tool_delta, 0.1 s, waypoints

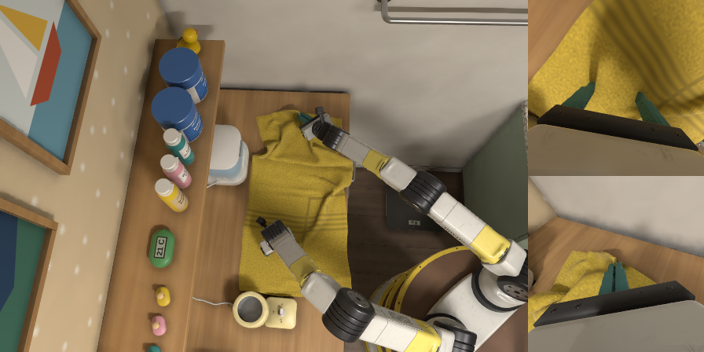R 13 1600 789, -44 63 64, 82 0 57, 3. L -82 1632 292, -2 100 4, 88 0 47, 88. Camera 2526, -8 94 32, 100 8 0

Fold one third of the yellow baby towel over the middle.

R513519515503507497498 L500500503499500500500
